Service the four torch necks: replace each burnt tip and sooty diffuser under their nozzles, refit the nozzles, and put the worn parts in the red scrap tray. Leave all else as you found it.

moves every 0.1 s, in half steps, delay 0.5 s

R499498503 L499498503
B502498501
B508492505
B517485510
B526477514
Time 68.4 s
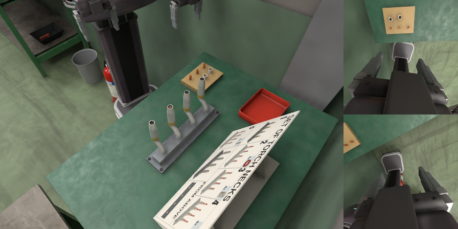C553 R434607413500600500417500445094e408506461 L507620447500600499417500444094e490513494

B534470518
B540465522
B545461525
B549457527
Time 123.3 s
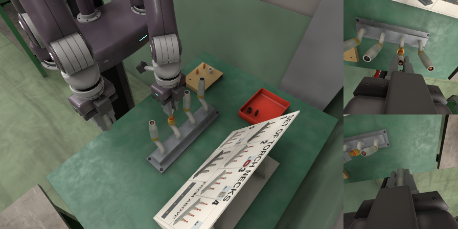C553 R447624333500600500432500427024e422511368 L490640355500600499432499426017e481531402

L497500503
L498500501
L501500502
hold
L501500504
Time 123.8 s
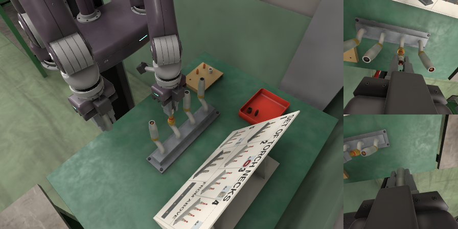C553 R447624333500600500432500427024e422511368 L490640355500600499432499426017e481531402

L500502504
hold
hold
hold
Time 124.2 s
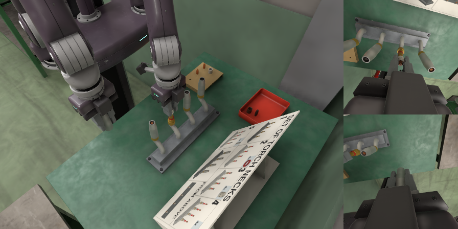C553 R447624333500600500432500427024e422511368 L490640355500600499432499426017e481531401

L500510504
L500520504
L500522504
L500520504
L500514504
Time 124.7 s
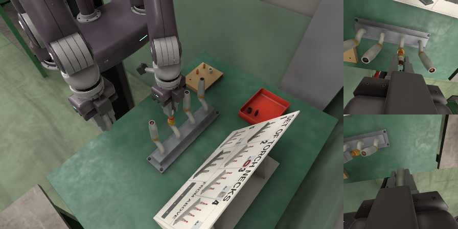C553 R447624333500600500432500427024e422511368 L490641355500600499432499426017e481532401

L500508504500500500514
hold
hold
hold
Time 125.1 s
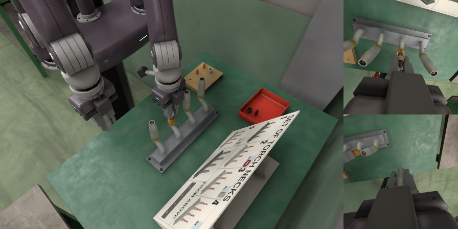C553 R447624333500600500432500427024e422511368 L490644355500600499432499426017e481534400

L500496500
L501484502
L501466502
L500438504
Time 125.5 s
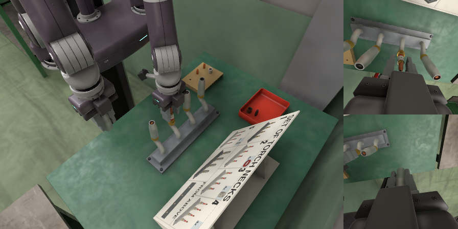C553 R447624333500600500432500427024e422511368 L490646355500600499432499426031e481535399

R502496506 L502420506
R511496511 L513422516
R526496516 L525442531
R549498526 L547468552
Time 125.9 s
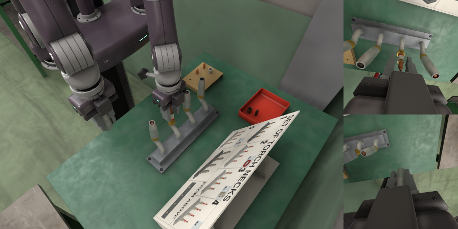C553 R447624333500600500432500427024e422511368 L490644355500600499432499426031e481534399

R569498539 L564486569
R584498548 L573496581
R592496552 L575498586
R592496552 L574498587
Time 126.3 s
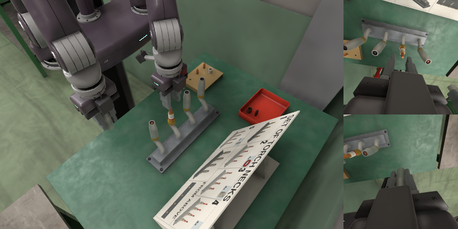C553 R448624334500600500432500427024e423511368 L492630357500600498432499426031e481526406

R588496549 L574500587502500499500
R581498545 L575500584
R574500539 L575500584
R560510532 L571498579
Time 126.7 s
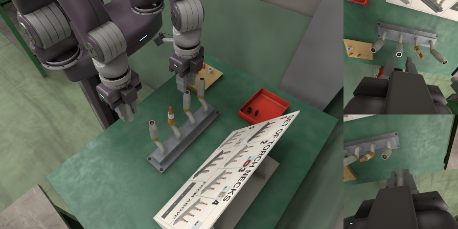C553 R465624343499600499432499427024e431512371 L507627373500600498432498426031e488519418

R545524525 L566498575504500499500
R526540516 L548498556
R511548506 L530500538e520498512
R500546500 L514500518e512496502
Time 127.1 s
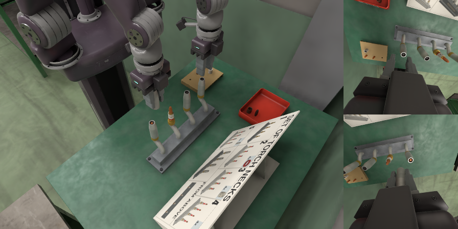C553 R481624351499600500432499427024e439514373 L521627388499600498432498426031e494517425

R497536499
R497524499
R496514501
hold
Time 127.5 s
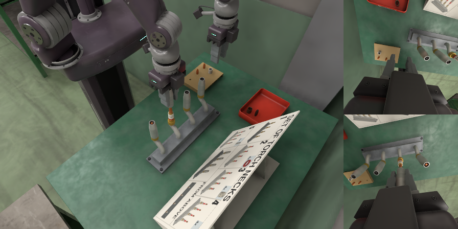C553 R489631356499600500432500427024e447519374 L533627402499600499432499426031e500516432

hold
hold
L498498501
hold
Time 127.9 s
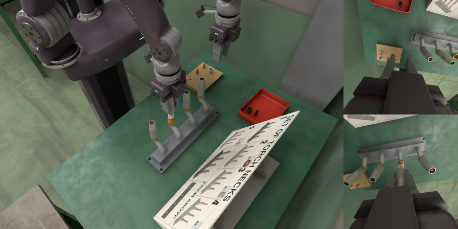C553 R489638356500600500432500427024e452523372 L534627403500600500432500426031e501516432

L497498499
L496498500
hold
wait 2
R497502499
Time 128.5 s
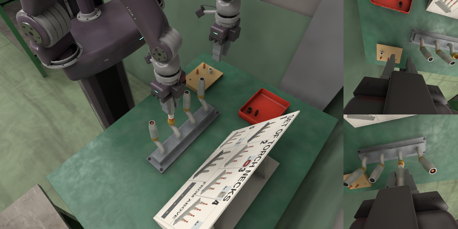C553 R489638356500600500432500427024e452523372 L534627403500600500432500426031e501516432

R497506499
R497508499
R498506501
R498504501
R496504501
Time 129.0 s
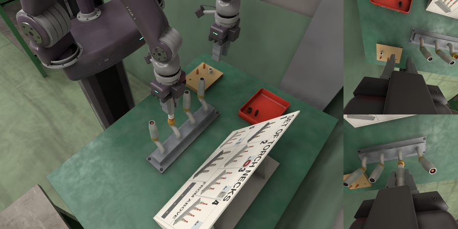C553 R489638356500600500432500427024e452523371 L534627403500600500432500426031e501516432

R496502501
hold
hold
R498510501
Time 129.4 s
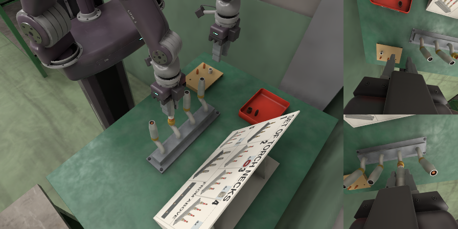C553 R489640355500600500432500427024e453524371 L534627403500600500432500426031e501516432

R498522501
R498526501
R498524501
R498518501
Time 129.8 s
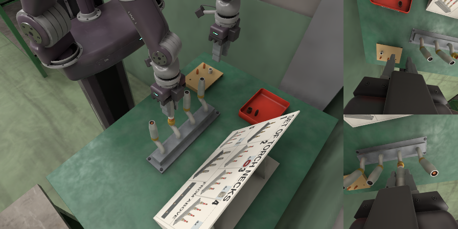C553 R489641356500600500432500427024e453525371 L534627403500600500432500426031e501516432

R498514501
R498514501
R498520501
R498522501
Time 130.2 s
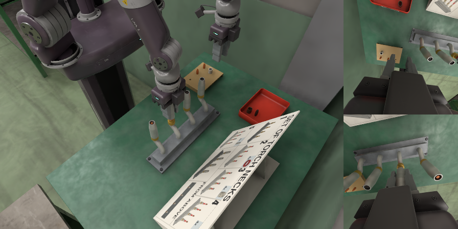C553 R489645355500600500432500427024e456527370 L534627403500600500432500426031e501516432

R498524501
R498518501
R496516501
R496506501
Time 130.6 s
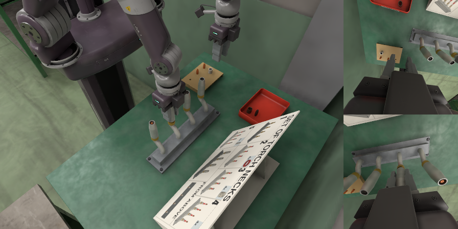C553 R489648356500600500432500427024e457530369 L534627403500600500432500426031e501516432

R496496501
R496494501
hold
hold
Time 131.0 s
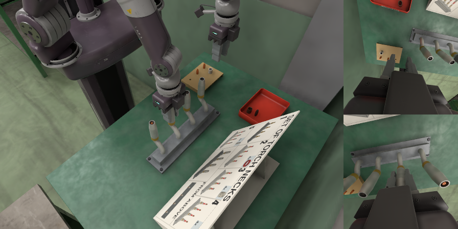C553 R489650356500600500432500427024e458531369 L534627403500600500432500426031e501516432

hold
R496496501500498500517
R498498501
R498498501500500500500
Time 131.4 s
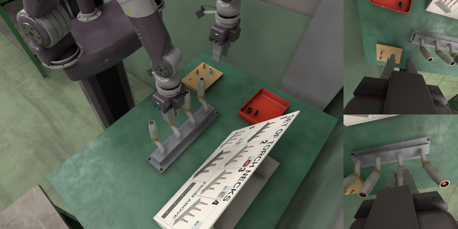C553 R489650356500600500432500427024e458530369 L534627403500600500432500426031e501516432

R498498501
R498488501
R498472501
R496446501
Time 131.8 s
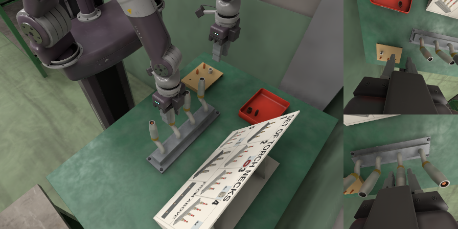C553 R489649356500600500433500426041e458530369 L534627403500600500432500426031e501516432

R497424503
R503422507
R510434515
R528460532
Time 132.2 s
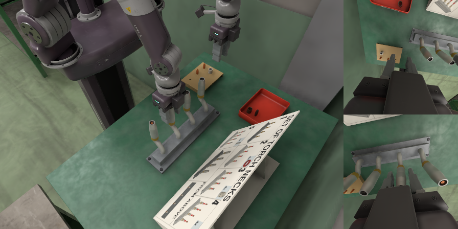C553 R489648355500600500432500426041e458530369 L534627403500600500432500426031e501516432

R545480549
R553498558 L500498500
R551506557
R533514540
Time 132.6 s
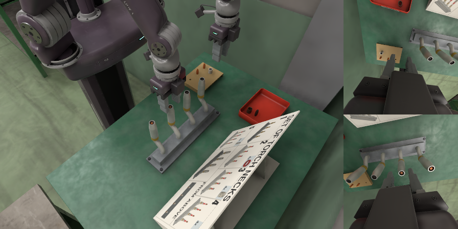C553 R490634357501600500432500426041e451522373 L534627403500600500432500426031e501516432

R515518522
R503514507
hold
hold
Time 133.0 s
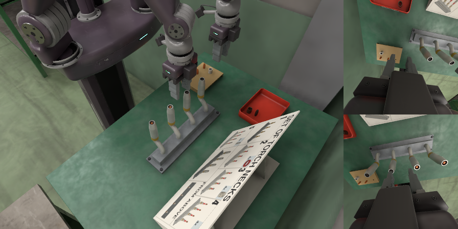C553 R499630366500600500432500426041e453521378 L534627403500600500432500426031e501516432

hold
R500510500
R500522500
R499534498
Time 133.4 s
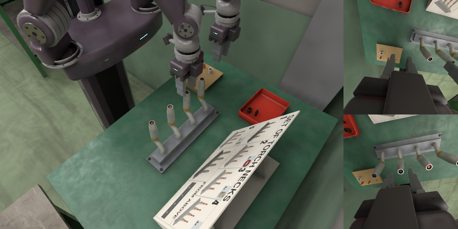C553 R503634370500600500432500426041e457524380 L534627403500600500432500426031e501516432

R497544499
R498554501
R498554501
R498538501
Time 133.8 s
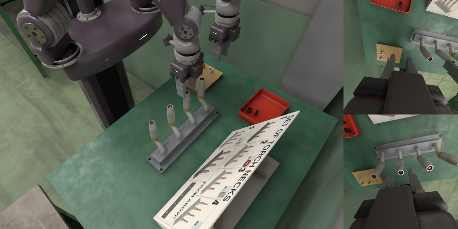C553 R503636370500600500432500426041e458525380 L534627403500600500432500426031e501516432

R496520501
hold
R498500501
hold
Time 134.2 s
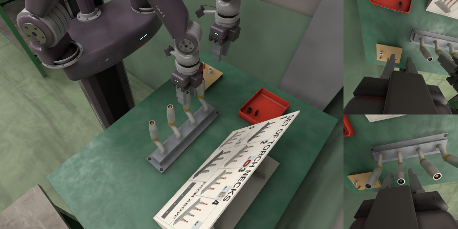C553 R503645370500600500432500426041e462530379 L534627403500600500432500426031e501516432

R497500499500500500472
hold
R498498501
hold
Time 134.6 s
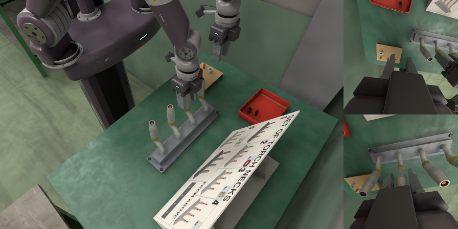C553 R503649370500600500432500426041e465534379 L534627403500600500432500426031e501516432

hold
hold
R498492501
R498486501
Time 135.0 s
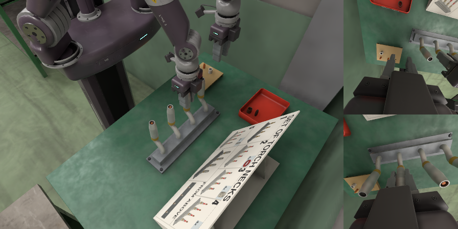C553 R503650370500600500432500426024e465534379 L534627403500600500432500426031e501516432

R498476501
R498464501
R498448501
R496440501
R496438501
R497440499
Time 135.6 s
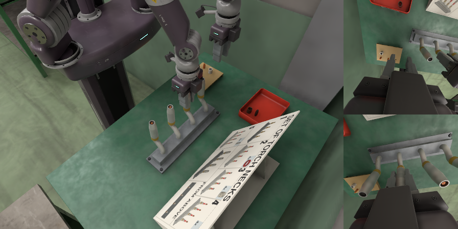C553 R503649370500600500432500426024e465534379 L534627403500600500432500426031e501516432

R497452499
R496464501
R496480501
hold
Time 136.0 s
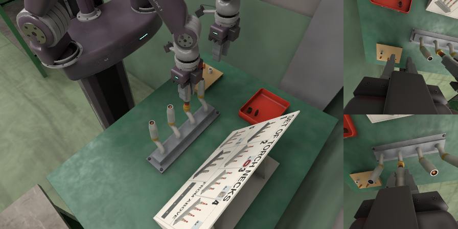C553 R503639370501600500432500426024e460528380 L534627403500600500432500426031e501516432

hold
hold
hold
R493484499
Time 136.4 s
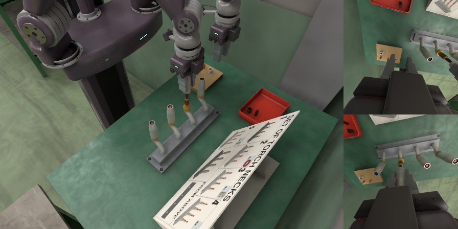C553 R503630370500600500432500426024e455522381 L534627403500600500432500426031e501516432

R485472495 L496498500
R464470484 L486498491
R439478472 L473498476
R416488458 L453496452
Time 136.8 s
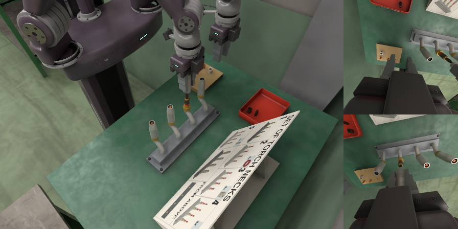C553 R503629370500600500432500426024e455522381 L534627403500600500432500426031e501516432

R402494449 L434496432
R394498445 L423496421
R392500446 L419496416
R398500448 L419496416
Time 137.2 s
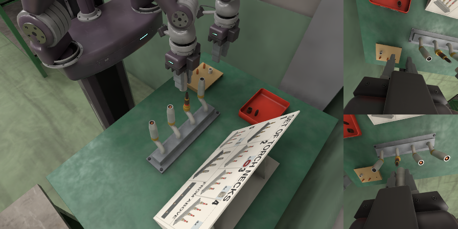C553 R497625367500600500432500426024e448517380 L532627401500600500432500426031e500516431

R406498454 L423500421
R430498465 L438514436496500501500
R455498479 L456526455
R479498491 L477528475
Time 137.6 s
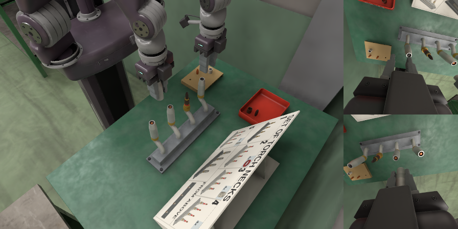C553 R479624357501600501432501426024e439513377 L520627387500600501432501426031e495516425

L492522490
L497512499
L499504503
hold
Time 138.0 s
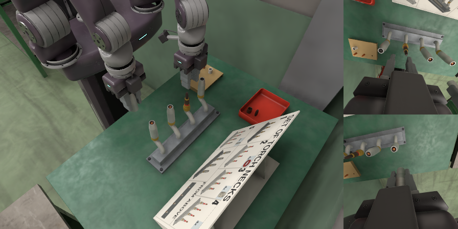C553 R462624349501600501432501426024e429510374 L505629372500600500432500426031e488519416

R497498503
L498500501
L501510502
L501520502
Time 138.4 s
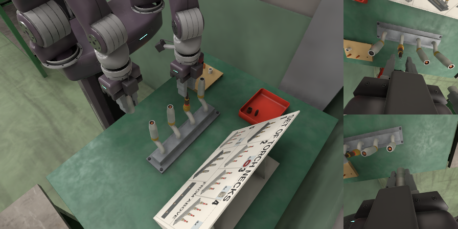C553 R461624348500600500432500426024e428510374 L503633370500600499432499426031e487522412

L501528502
L499534503
L499540503
L499544503
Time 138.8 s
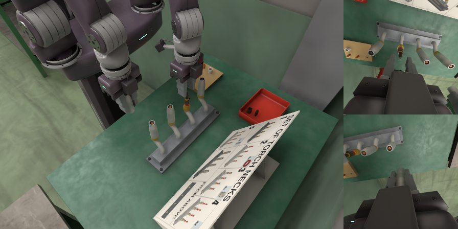C553 R460624348500600500432500426024e428510374 L503633370500600499432499426031e488523412

L499532503
L499516503
L499506503
hold
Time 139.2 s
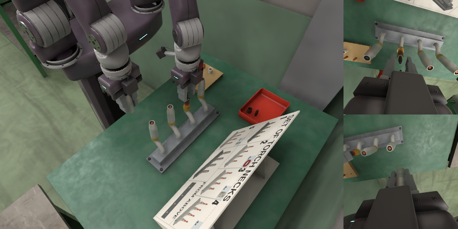C553 R460624348500600500432500426024e428510374 L504640370500600499432499426031e489526409

hold
L499498503500500500478
hold
hold
